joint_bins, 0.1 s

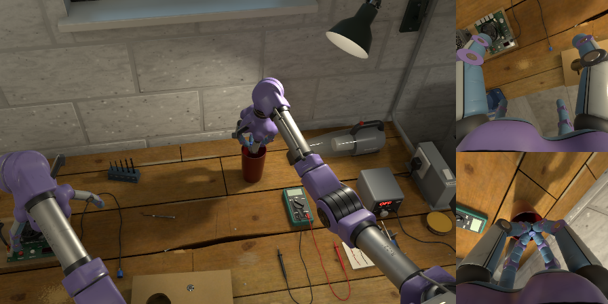R joints 66 18 42 51 -121 72, 807 -476 1045, 21 -2 -98, 70 -69 16, 11, tips 0 -16 178, 16 0 178, 0 15 178, -15 0 178. L joints 85 -3 31 56 -136 138, 827 196 1199, 16 -9 -98, -15 -99 7, 195, tips 0 110 179, 110 0 179, 0 -110 179, -110 0 179. Camera 82 291 2154, 50 -45 -74, -66 -75 1

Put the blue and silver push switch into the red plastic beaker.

127 129 127 128 130 127 0 128 128 128 128 128 128 128 128 128 128 128 128 128 128 128 128 128 128 255 128 128 128 128 128 128 128 128 128 128 128 128
